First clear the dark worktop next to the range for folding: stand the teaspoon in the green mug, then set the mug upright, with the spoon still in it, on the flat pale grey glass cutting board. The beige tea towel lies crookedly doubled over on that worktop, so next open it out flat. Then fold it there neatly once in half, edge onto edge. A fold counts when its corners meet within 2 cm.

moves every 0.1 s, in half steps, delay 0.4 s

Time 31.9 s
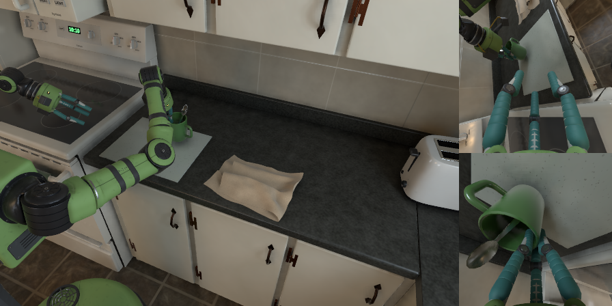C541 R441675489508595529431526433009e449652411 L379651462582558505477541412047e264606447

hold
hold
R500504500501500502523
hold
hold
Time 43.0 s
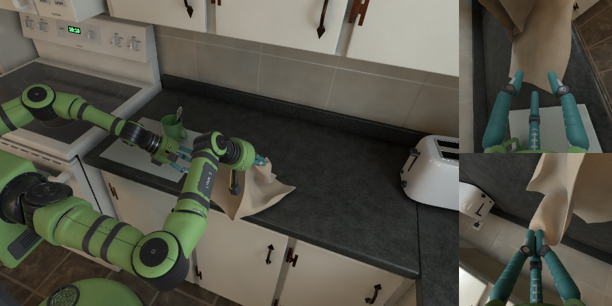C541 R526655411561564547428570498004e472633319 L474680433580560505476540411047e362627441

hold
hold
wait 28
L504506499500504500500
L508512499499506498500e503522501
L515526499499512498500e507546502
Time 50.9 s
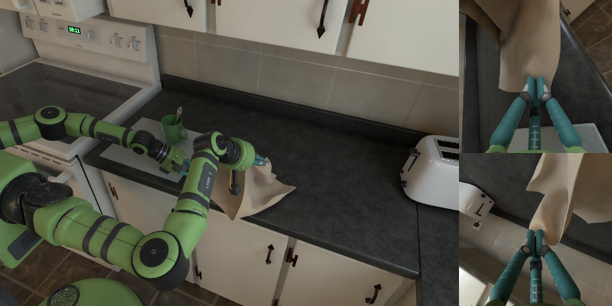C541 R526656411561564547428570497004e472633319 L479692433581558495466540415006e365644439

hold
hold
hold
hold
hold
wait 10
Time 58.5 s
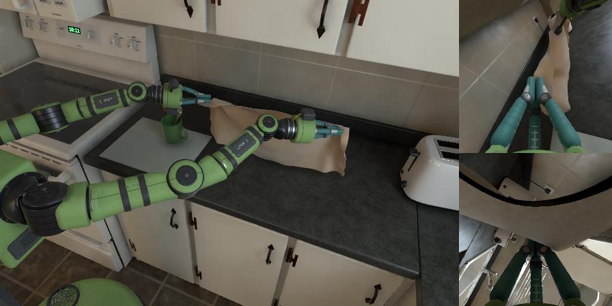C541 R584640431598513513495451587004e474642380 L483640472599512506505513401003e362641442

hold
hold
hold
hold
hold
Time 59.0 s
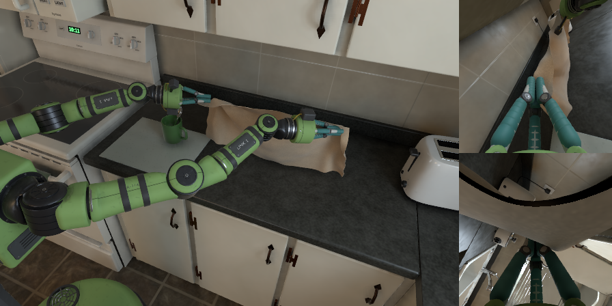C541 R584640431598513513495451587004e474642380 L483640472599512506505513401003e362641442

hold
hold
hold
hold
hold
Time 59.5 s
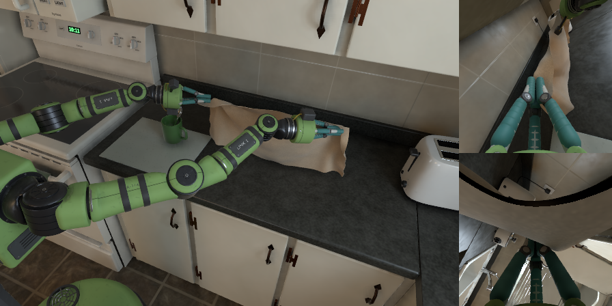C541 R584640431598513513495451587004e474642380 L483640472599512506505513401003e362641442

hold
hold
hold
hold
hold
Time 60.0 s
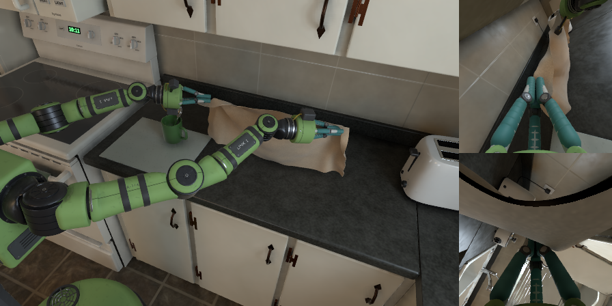C541 R584640431598513513495451587004e474642380 L483640472599512506505513401003e362641442

hold
hold
hold
hold
hold
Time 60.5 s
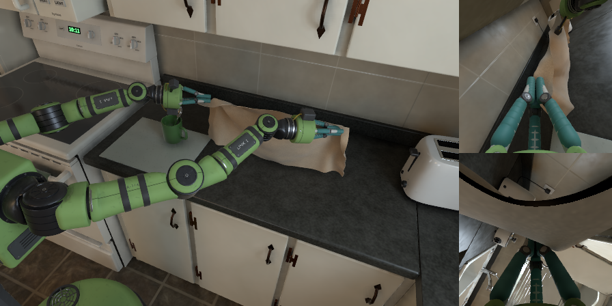C541 R584640431598513513495451587004e474642380 L483640472599512506505513401003e362641442

hold
hold
hold
hold
hold
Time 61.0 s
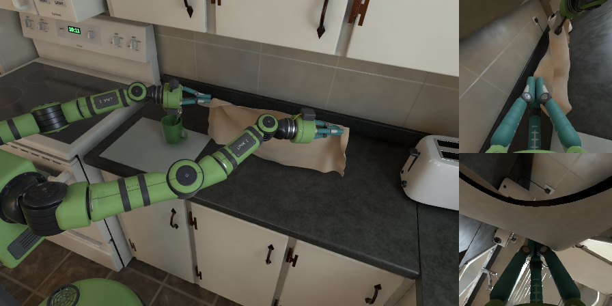C541 R584640431598513513495451587004e474642380 L483640472599512506505513401003e362641442

hold
hold
hold
hold
R497510492 L498504494499500504500
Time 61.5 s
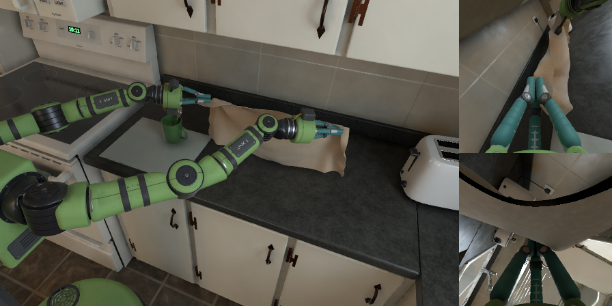C541 R584640431598513513495451587004e474642380 L483640472599512506505513401003e362641442

R493522481500498500500 L496512489500500513500
R486542460501496502500 L493524479500500523500
R482560443501490504500 L490538470497500535500
R478574425500484506500 L485550457498500543500
R475582416499478509500 L481562445499500547500
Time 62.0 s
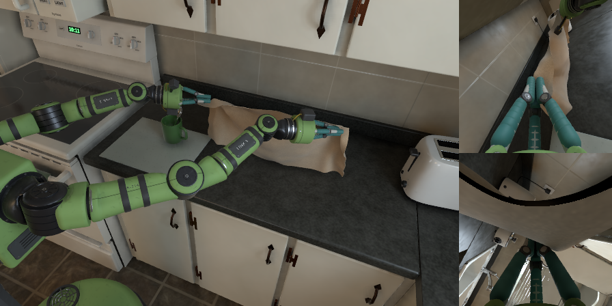C541 R584642430598513513495451587004e475644377 L483640472599514506505513401003e362640443

R476584411497472510500 L475574434504498547500
R476584411496466512500 L474582424506498547500
R478584412494464515500 L472590419508498542500
R478582412494462515500 L472594414511498537500
R481576415494462515500 L474594414512500530500
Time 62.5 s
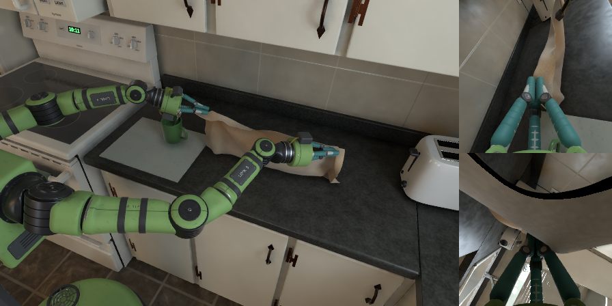C541 R580655416596516523487451586004e479650351 L480650463592539506501514401003e360633445

R481570422494464513500 L478588417514500523500
R485554439494472513500 L482568436512500515500
R489538457495480510500 L488546458
R493526473496488508500 L492526475505500502500
R495516480497492503500 L493518481
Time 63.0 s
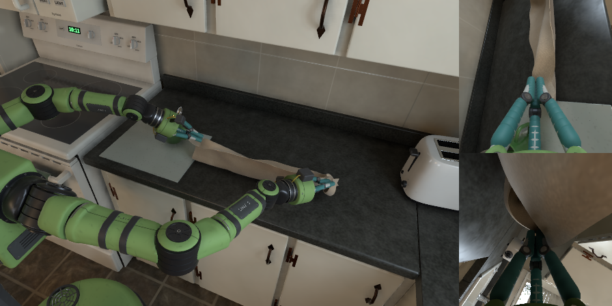C541 R577670400586524545470452582004e477639329 L476668447580559511497521402003e360627443

R497514484497492503500 L496516482504502501500
R499512484499492503500 L497516484
R499510484499492503500 L497516484504500501500
R499510484499492503500e495516485 L497516484504500501500e501498497
R499512484499494503500e495520485 L497514484504500501500e504504499
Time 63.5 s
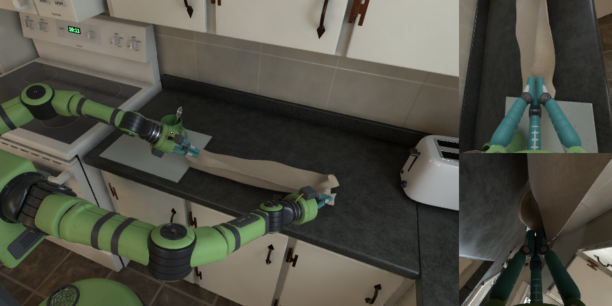C541 R575676394579529553464453580004e475636326 L474674440578561513497525403003e361627442

R498512482497494503500e495520487 L497514484504500501500
R498510482497494503500e493524486 L497514484504500501500e503508501
R497514484497492503500e493528486 L497514486e502504499
R497514486499492503500 L498512488504500499500
R497516486499492503500 L497514486504500499500
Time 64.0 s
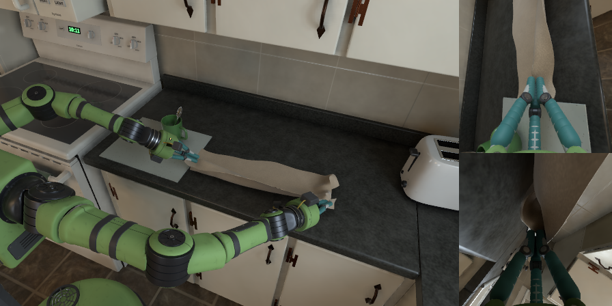C541 R575678390576531557461453579004e474638323 L473677437578561515496528404003e362627442

R496518489499492503500 L497516486504500499500
R497516491499492503500 L497514486504500499500
R497514491499492503500 L495514487504500499500
R497512486499492503500 L495514487504500499500
R496514482497490503500 L496516482506500498500
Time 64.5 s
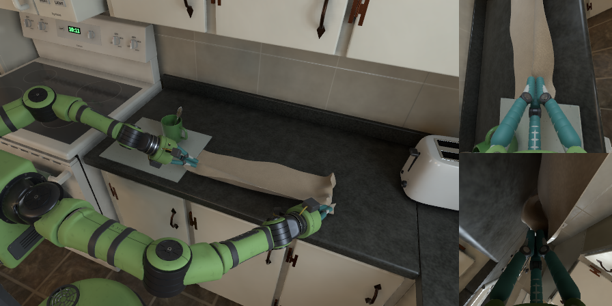C541 R574680387573533560458454578004e473643321 L473680434578560516496531405003e362629442

R495522472495486504500e497512497 L494528470510500499500
R493530462496480506500e498512501 L492540458514500497500
R493534456496476506500 L491544455513500495500
R494530458496478506500e507500514 L491542461511500494500
R495520468495482504500e511488519 L492530471509500495500
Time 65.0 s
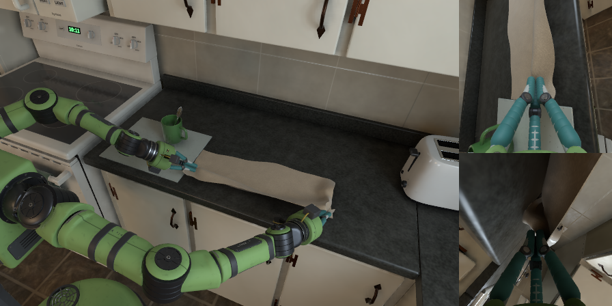C541 R573683384568536563454454576004e472646320 L472683431579559518497534406003e363630441

R495512480497488503500e511478519 L495522480e502530499
R499504490498492501500 L496512489e500522500
L498506494502500499500e499514503
Le498504501
hold
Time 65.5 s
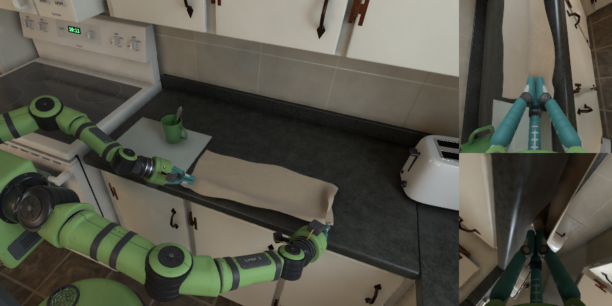C541 R572689377558541571446455571004e473646322 L470691424580555523498541409003e365636440

hold
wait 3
R500492506502502499500 L503490508498500501500
R501482515 L503478516495500504500
R504462530505504496500e498486494 L507456532492500507500
R509444544508506493500e502480499 L511436545486500509500
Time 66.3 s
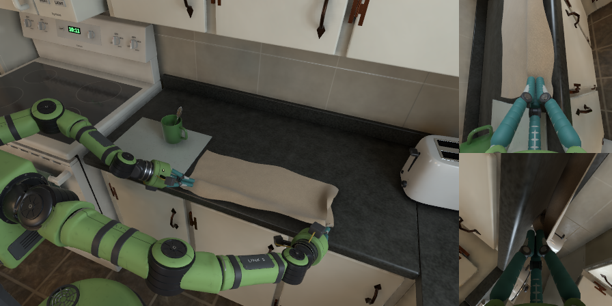C541 R572689376557541572444455570004e474645323 L470691423581555523498542409003e364638440

R511428557509508490500e504478501 L513418557484500508500
R511420564511508490500 L516408564481500507500
R513414569511508490500 L517400568484500501500
R515410573511508490500 L519394572484500495500
R515406575511508490500 L520392576485500488500
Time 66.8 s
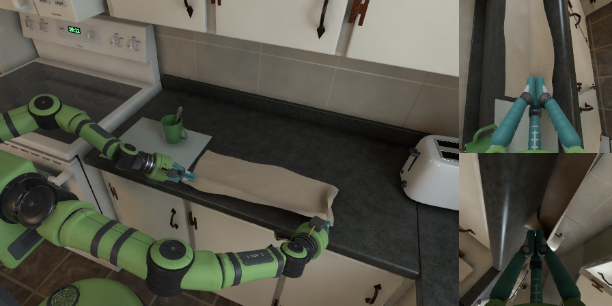C541 R573683381559537571445454570004e474643323 L471685428578559520496537407003e363631441

R516406577511508490500 L520392582487500481500
R517406579511508490500 L522394583488502477500
R519408580511508490500 L524398587488504470500
R519408580511508490500 L524404587488504466500
R522410581511508490500 L524414587491504461500
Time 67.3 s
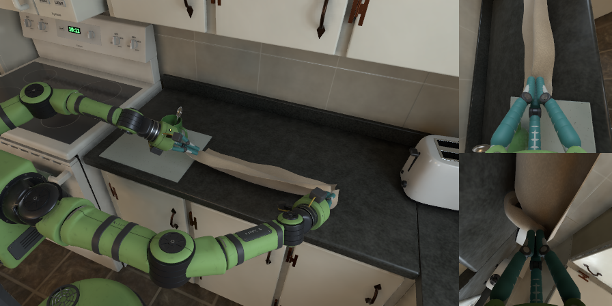C541 R576666395565528570446453569004e476640327 L475665442579560514497526404003e360625443

R521418584509508490500 L522430583492502458500
R522428583509508490500 L522450575493502456500
R522444583507506491500e508478597 L519470567495500455500
R523460579507506491500e506490602 L516482560496498457500
R520474565 L513490549496496465500
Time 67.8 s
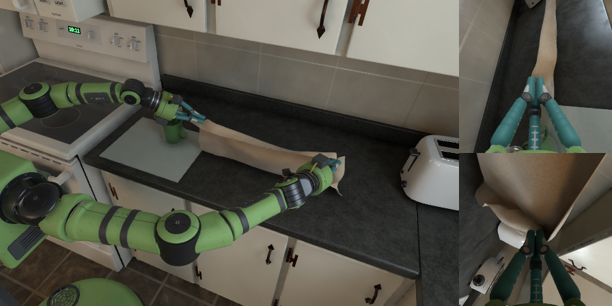C541 R580648410570519569446451569004e479636339 L479646458590543507499518402003e359629445

R515486550504504494500 L508494535497496473500
R508494529 L505498521
hold
hold
hold
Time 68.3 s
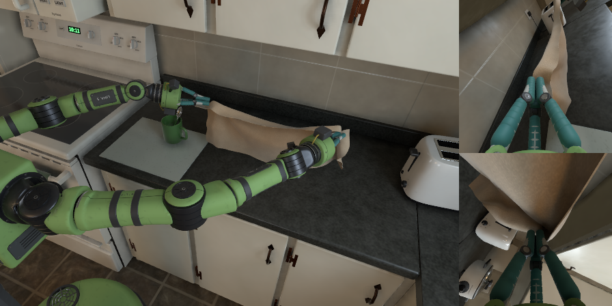C541 R584639426574512567446451568004e480633357 L483640471598517506503514401003e361640443

L500500500
hold
hold
hold
hold
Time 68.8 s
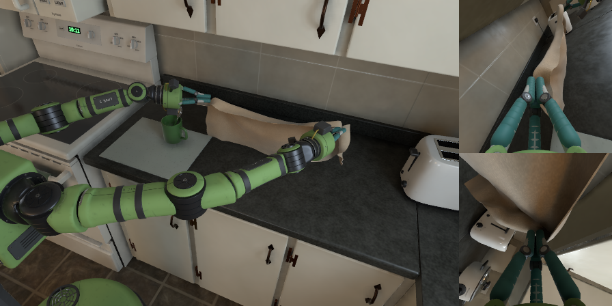C541 R585638428574510566446451568004e479634360 L483640472599512507505513401003e362641442

hold
hold
hold
hold
hold
